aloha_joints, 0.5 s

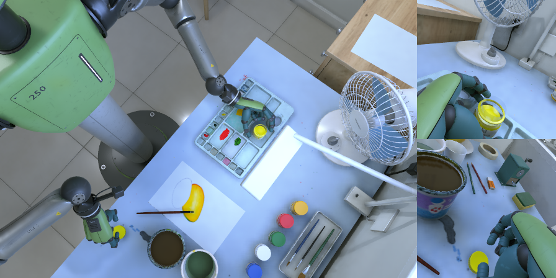R joints 28 57 -76 138 3 -100 119, 336 -226 90, 9 9 -99, 75 -66 1, 17, tips 17 23 106, 17 67 108, 6 44 74, -10 40 66, -22 39 59. L joints -18 38 -17 104 -44 -29 149, 483 318 35, 72 -45 -53, -58 -81 -9, 63, tips 15 -8 124, 23 -85 125, 6 -86 125, -10 -40 66, -21 -39 58. Camera 532 -7 1066, -16 18 -97, 77 64 -1
[-0.310, 0.669, -0.291, 1.818, -0.767, -0.515, 2.594, 0.65, 0.015, -0.008, 0.124, 0.023, -0.085, 0.125, 0.006, -0.086, 0.125, -0.010, -0.040, 0.066, -0.021, -0.039, 0.058, 0.487, 0.987, -1.328, 2.416, 0.053, -1.753, 2.080, 0.18, 0.017, 0.023, 0.106, 0.017, 0.067, 0.108, 0.006, 0.044, 0.074, -0.010, 0.040, 0.066, -0.022, 0.039, 0.059]

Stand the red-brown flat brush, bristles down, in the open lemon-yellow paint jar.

[-0.310, 0.669, -0.291, 1.818, -0.767, -0.515, 2.594, 0.64, 0.015, -0.009, 0.124, 0.023, -0.085, 0.125, 0.006, -0.086, 0.125, -0.010, -0.040, 0.066, -0.021, -0.039, 0.059, 0.487, 0.987, -1.328, 2.416, 0.054, -1.753, 2.080, 0.10, 0.017, 0.029, 0.106, 0.018, 0.063, 0.107, 0.006, 0.043, 0.073, -0.010, 0.041, 0.066, -0.021, 0.039, 0.059]
